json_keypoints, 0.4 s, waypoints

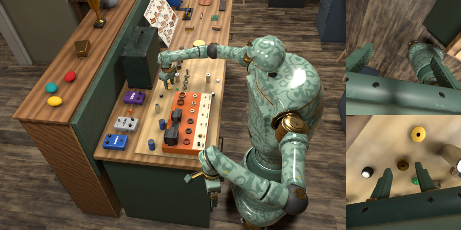R 540 -454 849, -1 0 -100, -72 -70 1, 44. L 440 399 1043, 0 0 -100, 0 -100 0, 110. Base. Camera 555 954 2079, -1 -68 -73, -99 10 -8
{"right": {"points": [540.7, -454.3, 969.4, 562.8, -432.1, 849.2, 517.0, -476.6, 849.6]}, "left": {"points": [439.8, 399.5, 1162.8, 439.8, 334.5, 1042.8, 439.6, 464.5, 1042.7]}, "base": [0.0, 0.0, 0.000]}

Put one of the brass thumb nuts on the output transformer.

{"right": {"points": [541.8, -454.5, 947.4, 564.9, -432.6, 827.3, 519.1, -477.1, 827.4]}, "left": {"points": [440.0, 399.7, 1162.6, 439.9, 334.7, 1042.6, 439.8, 464.7, 1042.6]}, "base": [0.1, 0.1, 0.000]}
